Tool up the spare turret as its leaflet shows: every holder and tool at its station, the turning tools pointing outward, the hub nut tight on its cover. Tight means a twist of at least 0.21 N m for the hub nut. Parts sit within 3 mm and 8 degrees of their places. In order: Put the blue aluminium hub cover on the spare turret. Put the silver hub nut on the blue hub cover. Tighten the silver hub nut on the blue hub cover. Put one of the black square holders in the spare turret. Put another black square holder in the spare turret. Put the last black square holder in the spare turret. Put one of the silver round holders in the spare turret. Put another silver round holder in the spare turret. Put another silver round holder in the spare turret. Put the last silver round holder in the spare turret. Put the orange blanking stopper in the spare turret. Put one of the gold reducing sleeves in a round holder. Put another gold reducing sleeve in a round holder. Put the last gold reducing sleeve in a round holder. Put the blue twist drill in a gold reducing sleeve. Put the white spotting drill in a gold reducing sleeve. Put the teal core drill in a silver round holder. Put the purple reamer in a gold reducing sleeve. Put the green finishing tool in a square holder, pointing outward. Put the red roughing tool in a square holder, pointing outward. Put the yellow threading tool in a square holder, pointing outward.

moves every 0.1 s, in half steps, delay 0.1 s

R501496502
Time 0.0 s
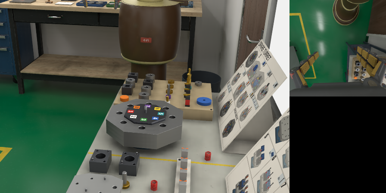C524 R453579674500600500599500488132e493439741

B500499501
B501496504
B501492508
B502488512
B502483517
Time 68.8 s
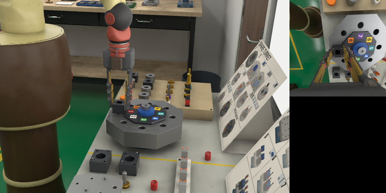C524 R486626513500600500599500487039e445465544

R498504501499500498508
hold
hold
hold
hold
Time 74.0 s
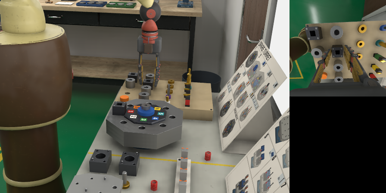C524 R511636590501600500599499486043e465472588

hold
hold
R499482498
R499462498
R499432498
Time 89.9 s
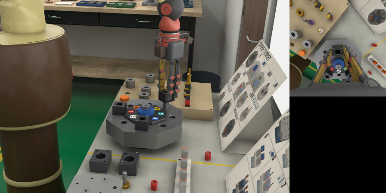C524 R525619523501600500560500420039e461471552

R498514501
R498524501
R498524501
R498518501
R498514501499500498510
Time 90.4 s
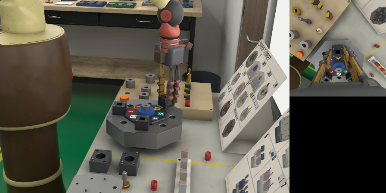C524 R525625523500600500560500420039e464474551

R498504501499500498508
hold
R498498501500500500500
hold
R497498502
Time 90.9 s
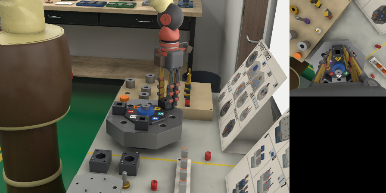C524 R525627523500600500560500420041e465476551

hold
hold
R497494502
R497484502
R497470502
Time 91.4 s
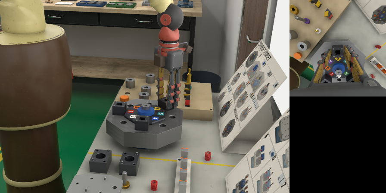C524 R525627523501600500560500420047e465476551

R496460505
R491462511
R481476528
R470490548500500500503
R458496569
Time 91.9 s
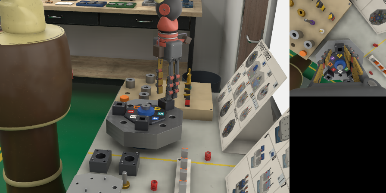C524 R523620526501600500560499420047e461470554

R451496583
R447496588
R446498587
R455502571
R466510556
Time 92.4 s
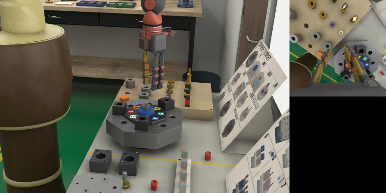C524 R510620549501600499560499420050e454462567

R480524534
R488534518
R495532506
R497522502
R497510500
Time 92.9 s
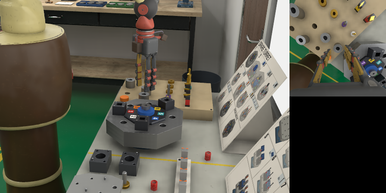C524 R506627556500600500560500420050e457466568

hold
hold
R497496502
hold
R498504501
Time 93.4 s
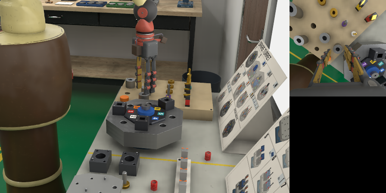C524 R506628556501600500560500420050e458467568

R498512501
R497520502
R498524501
R498522501
R498516501499500498478
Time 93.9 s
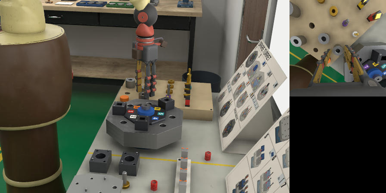C524 R506634556501600500560500420050e461471567

R498508501
hold
R497498502500500500500
hold
hold
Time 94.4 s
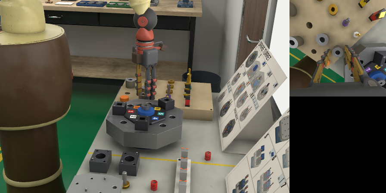C524 R506636556501600500560499420049e462472567

hold
hold
hold
R497480500
R497460500
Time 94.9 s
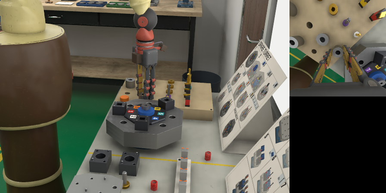C524 R506636556501600500560499420039e462472567

R498434501
R497416500
R499410496
R502414486
R508432460
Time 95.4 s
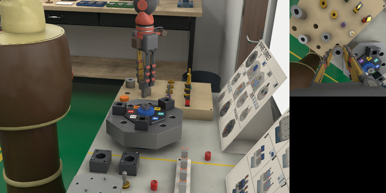C524 R506620555501600500560499420039e453461569

R515452431
R523476401
R529490377
R531494366
R530494364
